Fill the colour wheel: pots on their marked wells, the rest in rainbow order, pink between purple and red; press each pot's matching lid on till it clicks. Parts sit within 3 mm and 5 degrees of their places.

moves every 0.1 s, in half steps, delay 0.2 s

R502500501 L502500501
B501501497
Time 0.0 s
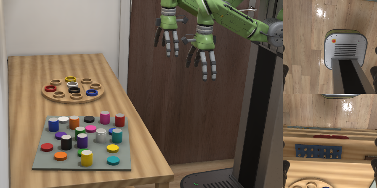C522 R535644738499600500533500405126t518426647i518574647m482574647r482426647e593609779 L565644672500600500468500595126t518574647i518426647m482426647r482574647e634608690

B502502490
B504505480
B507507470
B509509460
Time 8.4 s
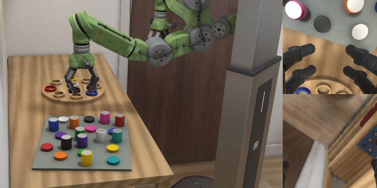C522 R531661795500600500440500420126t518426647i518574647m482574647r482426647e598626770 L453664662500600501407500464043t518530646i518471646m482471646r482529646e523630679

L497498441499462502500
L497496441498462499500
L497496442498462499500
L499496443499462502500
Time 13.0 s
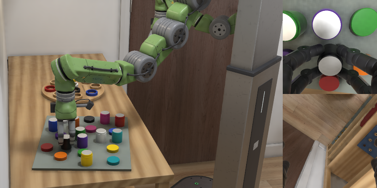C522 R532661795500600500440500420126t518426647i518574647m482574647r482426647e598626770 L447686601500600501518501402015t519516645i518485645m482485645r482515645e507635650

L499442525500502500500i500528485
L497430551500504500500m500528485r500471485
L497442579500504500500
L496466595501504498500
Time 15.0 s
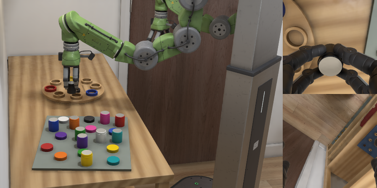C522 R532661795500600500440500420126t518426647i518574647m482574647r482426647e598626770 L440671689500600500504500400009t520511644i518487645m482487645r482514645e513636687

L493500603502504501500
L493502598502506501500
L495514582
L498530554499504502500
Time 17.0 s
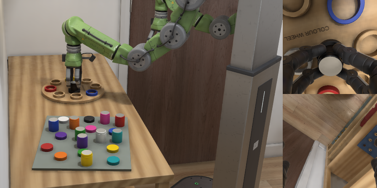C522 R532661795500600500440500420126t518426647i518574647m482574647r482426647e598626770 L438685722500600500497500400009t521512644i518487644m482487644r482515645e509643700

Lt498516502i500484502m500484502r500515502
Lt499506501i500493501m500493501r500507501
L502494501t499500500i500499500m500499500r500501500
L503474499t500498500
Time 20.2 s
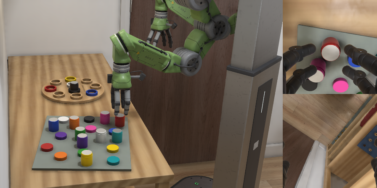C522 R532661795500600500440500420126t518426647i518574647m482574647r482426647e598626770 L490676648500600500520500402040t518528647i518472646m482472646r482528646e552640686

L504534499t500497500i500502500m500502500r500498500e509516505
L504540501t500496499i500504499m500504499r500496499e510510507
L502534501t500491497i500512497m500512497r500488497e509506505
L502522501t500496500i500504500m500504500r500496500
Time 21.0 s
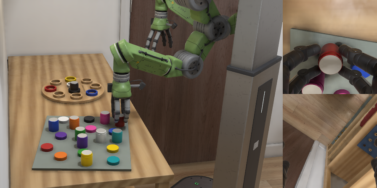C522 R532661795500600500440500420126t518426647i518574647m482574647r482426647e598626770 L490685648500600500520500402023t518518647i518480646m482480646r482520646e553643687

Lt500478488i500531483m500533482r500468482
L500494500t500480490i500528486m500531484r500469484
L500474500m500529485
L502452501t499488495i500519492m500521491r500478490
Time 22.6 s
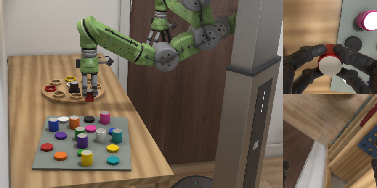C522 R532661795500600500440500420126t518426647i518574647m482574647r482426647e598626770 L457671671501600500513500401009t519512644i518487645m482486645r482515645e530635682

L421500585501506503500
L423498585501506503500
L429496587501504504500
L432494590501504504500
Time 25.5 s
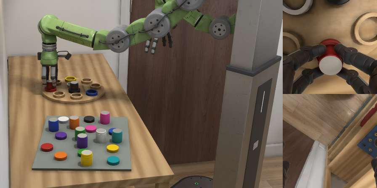C522 R532661795500600500440500420126t518426647i518574647m482574647r482426647e598626770 L412684723500600500502500400010t520513645i518487645m482486645r482516646e488625704

Lt499503500i500497500m500497500r500503500
Lt499512501i500489501m500490500r500510500
Lt499515501i500486501m500488500r500512500
L502498501t499513502i500489501m500490501r500511501
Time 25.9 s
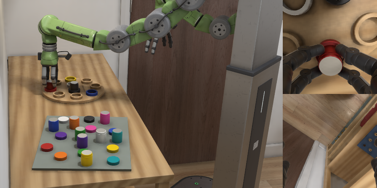C522 R532661795500600500440500420126t518426647i518574647m482574647r482426647e598626770 L412684723500600500502500400016t520516645i518484645m482482645r482519646e488626703

Lt499504501i500495501m500496501r500504501
Lr500500501
L502496501r500498500
L503482499
L504460499
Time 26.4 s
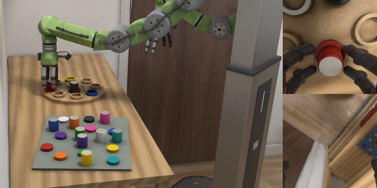C522 R532661795500600500440500420126t518426647i518574647m482574647r482426647e598626770 L412685723500600500502500400041t518529646i518472646m482472646r482530647e488626703

L503440497
L502428494
L510438474501496498500
L522460444501494498500
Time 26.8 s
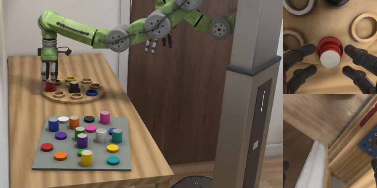C522 R532661795500600500440500420126t518426647i518574647m482574647r482426647e598626770 L412678723499600500502500400040t518528646i518472647m482472646r482528646e488625703

L532482416500494500500
L539496401498494499500
L542500392499492497500
L543502390499492497500
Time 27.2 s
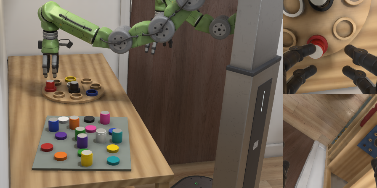C522 R532661795500600500440500420126t518426647i518574647m482574647r482426647e598626770 L416669713499600501505501400040t518528646i518472647m482472646r482528646e490626698

L545502388498492499500
L547502389499492497500
L549500388499492497500
L550500386499492497500
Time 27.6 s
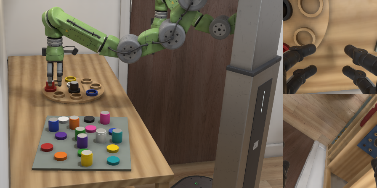C522 R532661795500600500440500420126t518426647i518574647m482574647r482426647e598626770 L424669690499600501511501401040t518528646i518472647m482472646r482528646e498632688

L548498387498492499500
L546500386498492499500
L544500390499492497500
L546502391499492497500
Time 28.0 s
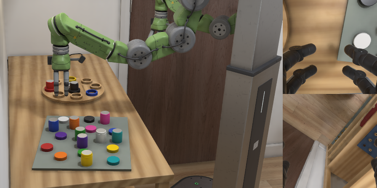C522 R532661795500600500440500420126t518426647i518574647m482574647r482426647e598626770 L434669667499600501517501401040t518528646i518472647m482472646r482528646e506633679

L544500392498492499500
L542496392500494500500
L540494391500494500500
L541496389498492499500
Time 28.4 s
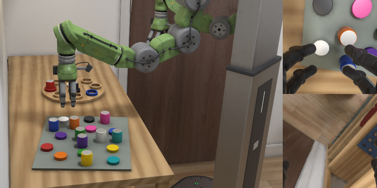C522 R532661795500600500440500420126t518426647i518574647m482574647r482426647e598626770 L443670643500600501522501402040t518528646i518472647m482472646r482528646e511633670

L543500390498492499500
L543498390498492499500
L545498388498492499500
L547498389497492501500
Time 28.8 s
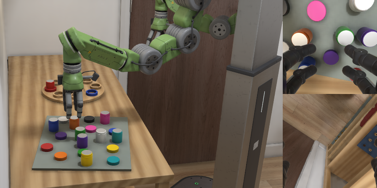C522 R532661795500600500440500420126t518426647i518574647m482574647r482426647e598626770 L451669620500600501527501404040t518528646i518472647m482472646r482528646e512631660

L546498391497492501500
L544498392497494501500
L539506401498494499500
L534522418498492499500
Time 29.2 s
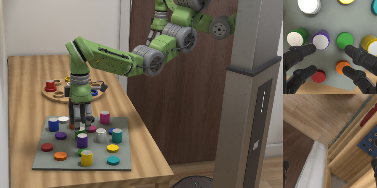C522 R532661795500600500440500420126t518426647i518574647m482574647r482426647e598626770 L460670596500600501533501405040t518528646i518472647m482472646r482528646e513629648

L522530442
L511528470497496501500
L503518490
L502508501
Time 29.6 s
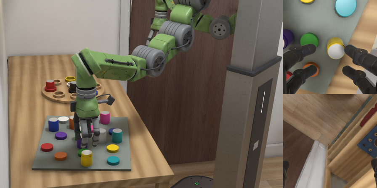C522 R532661795500600500440500420126t518426647i518574647m482574647r482426647e598626770 L466674579500600501537501407040t518528646i518472647m482472646r482528646e514625638

hold
hold
hold
L500516500
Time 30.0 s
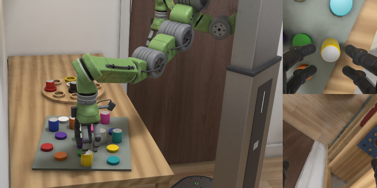C522 R532661795500600500440500420126t518426647i518574647m482574647r482426647e598626770 L467676577500600501538500407040t518528646i518472647m482472646r482528646e514626638

L501534498t500498500i500503500m500503500r500497500
L500540500t500497499i500505499m500505499r500495499
L502532501t500491497i500514496m500514496r500486496
L502520501t500496500i500504500m500503500r500497500
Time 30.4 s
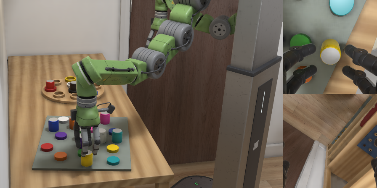C522 R532661795500600500440500420126t518426647i518574647m482574647r482426647e598626770 L467680577500600500537500407039t518528646i518472647m482473646r482528646e514627638

L502510501t500493501i500506501m500506501r500495501
Lt500492502i500501502m500505502r500494502
Lt500495501i500503501m500503501r500497501
Lt500496500i500505500m500504500r500496500
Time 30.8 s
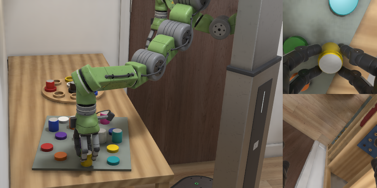C522 R532661795500600500440500420126t518426647i518574647m482574647r482426647e598626770 L466685577500600500538500407025t518521646i518480646m482480646r482520646e514629638

Lt500496498i500506498m500506498r500495498
L503494503t500487494i500518492m500519492r500482492
L502474507t500483493i500522490m500523490r500477490
L500450515500502500500t500485494
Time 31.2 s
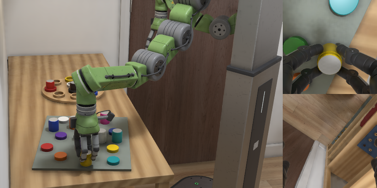C522 R532661795500600500440500420126t518426647i518574647m482574647r482426647e598626770 L466685577500600500538500407017t518516647i518483647m482484647r482516646e514629638

L494432540500504500500t500484493i500523489m500524489r500477489
L488426567500506500500t499482492i500526487m500526487r500475488
L483444589500506500500t499481491i500528486m500526486r500474487
L481468603503506499500
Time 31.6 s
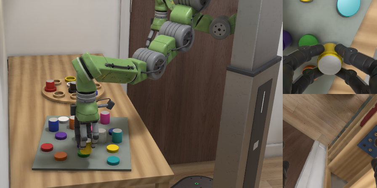C522 R532661795500600501440500420126t518426647i518574647m482574647r482426647e598626770 L465675583500600500536500407013t520514646i518484646m482487646r482513645e514628640

L478490611503506499500t499482491i500527487m500525487r500475487
L474498611503506499500t498483492i500526488m500524488r500476488
L474500611503506499500i500525488m500523488r500477488
L476498612503506499500t498484492m500522489r500477489
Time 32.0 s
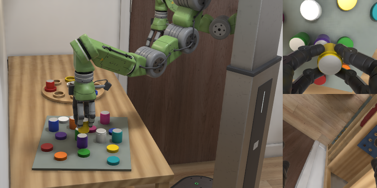C522 R532661795500600500440500420126t518426647i518574647m482574647r482426647e598626770 L461669604499600499532499405013t520513646i518485646m482487645r482513645e516631652

L479498615502508501500
L480498617502508501500i501524488
L481500616503506499500
L482500614503506499500
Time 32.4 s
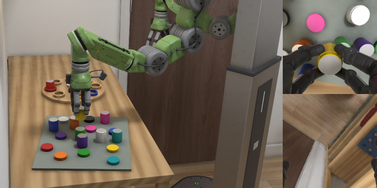C522 R532661795500600500440500420126t518426647i518574647m482574647r482426647e598626770 L456669627499600499527500404013t520513646i518485646m482487645r482513645e518634664

L480498613502506501500
L480496613502506501500
L482496614502506501500i501525488m501523488r501477488
L482498614503508499500
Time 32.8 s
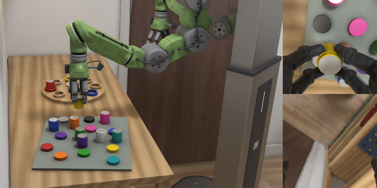C522 R532661795500600500440500420126t518426647i518574647m482574647r482426647e598626770 L452669648500600500523500403013t520513645i518485646m482487645r482513645e520635674

L480496613500508500500
L478496611500506500500
L478496611502506501500i501525488m501523488r501477488
L478498612502506501500i501525488m501523488r501477488
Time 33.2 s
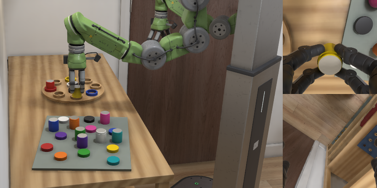C522 R532661795500600500440500420126t518426647i518574647m482574647r482426647e598626770 L446668675500600499518499402012t520513645i518485646m482487645r482513645e519634682

L478500612502506501500i501525488m501523488r501477488
L478502611502506501500i501525488m501523488r501477488
L479500609502508501500i502525488m502523488r502477488
L481498609502508501500i502525488m502523488r502477488
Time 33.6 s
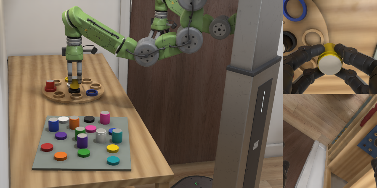C522 R532661795500600500440500420126t518426647i518574647m482574647r482426647e598626770 L441669698500600499514499401012t520513645i518485645m482487645r482513645e514634690

L480498611501506503500i502525487m502523488r502476488
L478498611501506503500i502525487m502523488r502476488
L476496610502506501500i502525488m502523488r502476488
L478494606502506501500t498483492i502525488m502523488r502476488
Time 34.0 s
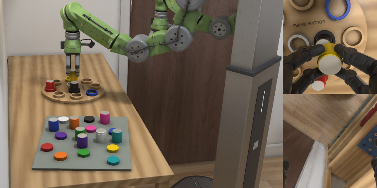C522 R532661795500600500440500420126t518426647i518574647m482574647r482426647e598626770 L437669722500600499509499400012t520513645i518485645m482487645r482513645e507633699

L479496602503506503500i502525488m502523488r502476488
L483504595503506503500i502525488m502523488r502476488
L488526574501506503500i502525488m502523488r502476488
L492546548i502525488m502523488r502476488
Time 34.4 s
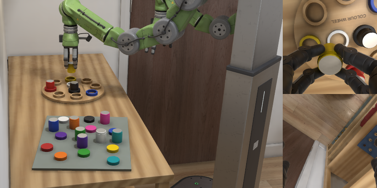C522 R532661795500600500440500420126t518426647i518574647m482574647r482426647e598626770 L432669744501600499504499400012t520513645i518485645m482488645r482513645e499630711

L497546522502502501500t497484492i502525488m502523488r502476488
L499530504i502525488m502523488r502476488
L501516496i502525488m502523488r502477488
L501504496i502525488m502523488r502476488e508480494
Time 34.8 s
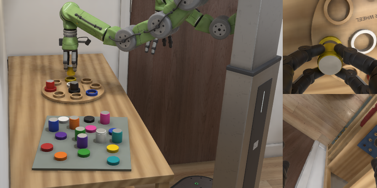C522 R532661795500600500440500420126t518426647i518574647m482574647r482426647e598626770 L430678754501600499502499400012t520513645i518485645m482488645r482513645e497629717

L503498499501500503500i503525488m503523488r503476488
Li503525488m503523488r503476488
Li503525488m503523488r503476488
Li503525488m503523488r503476488
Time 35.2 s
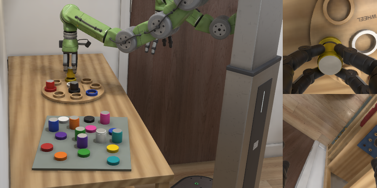C522 R532661795500600500440500420126t518426647i518574647m482574647r482426647e598626770 L430679753500600500502500400012t520513645i518485645m482488645r482513645e497630717

Li503525488m503523488r503476488
L501498498i503525488m503523488r503476488
L501498496i503525488m503523488r503476488
Li503525488m503523488r503476488
Li503525488m503523488r503476488
Li503525488m503523488r503476488
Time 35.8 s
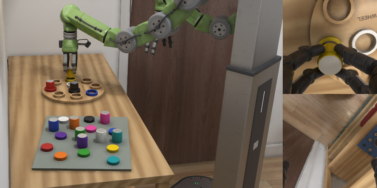C522 R532661795500600500440500420126t518426647i518574647m482574647r482426647e598626770 L430679753500600500502500400012t520513645i518485645m482488645r482513645e497630717

Li503525488m503523488r503476488
L502502501i503525488m503523488r503476488
L500510500i503525488m503523488r503476488
L500518500i503525488m503523488r503476488
L502522501i503525488m504523488r503476488
L502520501t499491497i502513495m502512495r502487495
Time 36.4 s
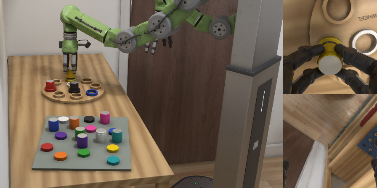C522 R532661795500600500440500420126t518426647i518574647m482574647r482426647e598626770 L430680753500600500502500400012t520513645i518485645m482488645r482513645e497630716

L503514499t500501500i500501500m500501500r500499500
L503506499i500499500m500499500r500501500
Lt499502500i500499500m500498500r500502500
Lt499502500i500499500m500498500r500502500
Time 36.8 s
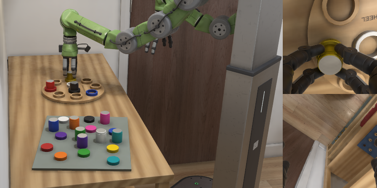C522 R532661795500600500440500420126t518426647i518574647m482574647r482426647e598626770 L429684753500600500502500400013t520514646i518484646m482487645r482513646e498631716

Lt499503500i500498500m500497500r500503500
Lt499510500i500491500m500489501r500511501
Lt499513500i500487500m500485501r500515501
Lt499511501i500490501r500512501
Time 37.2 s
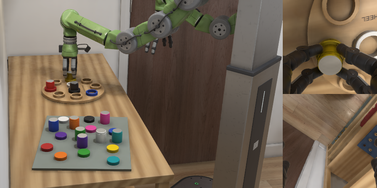C522 R532661795500600500440500420126t518426647i518574647m482574647r482426647e598626770 L429685753500600500502500400019t520517646i518482646m482485646r482516645e498631716

Lt499504500i500497500m500495500r500505500
Li500501500
L500496500t500499500r500499500
L500482500
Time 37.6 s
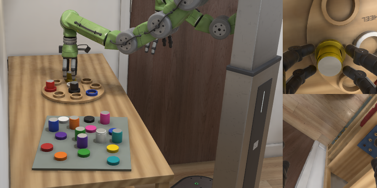C522 R532661795500600500440500420126t518426647i518574647m482574647r482426647e598626770 L429685753500600500502500400042t518529646i518471646m482471646r482529646e498631716

L502460501
L503448499
L504448499
L505462491
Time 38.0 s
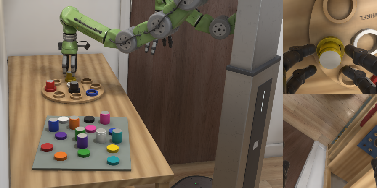C522 R532661795500600500440500420126t518426647i518574647m482574647r482426647e598626770 L429680753499600500502500400040t519528646i518472646m482472646r482528646e497630717

L504480474
L505494445501498498500
L503502415501496498500
L502504394500496500500
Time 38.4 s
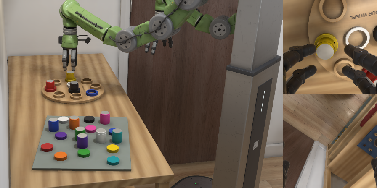C522 R532661795500600500440500420126t518426647i518574647m482574647r482426647e598626770 L430674750499600500502500400040t519528646i518472646m482472646r482528646e497629716

L503502384498496499500
L503500382498496499500
L503498384498496499500
L502500385
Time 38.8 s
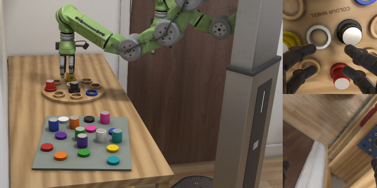C522 R532661795500600500440500420126t518426647i518574647m482574647r482426647e598626770 L430674727499600501505501400040t519528646i518472646m482472646r482528646e500634705

L501500387498496499500
L505500390
L506496393498496499500
L507496391498496499500
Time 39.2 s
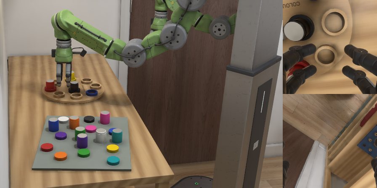C522 R532661795500600500440500420126t518426647i518574647m482574647r482426647e598626770 L430674704500600501508501400040t519528646i518472646m482472646r482528646e503637694

L506496387498496499500
L504498386500496500500
L504498386500496500500
L502496385498496499500
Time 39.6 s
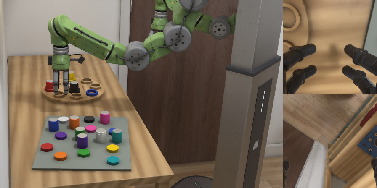C522 R532661795500600500440500420126t518426647i518574647m482574647r482426647e598626770 L431674680500600501510501401040t519528646i518472646m482472646r482528646e504637685

L501494387
L504498386497496501500
L506498387499496502500
L505500395500496500500
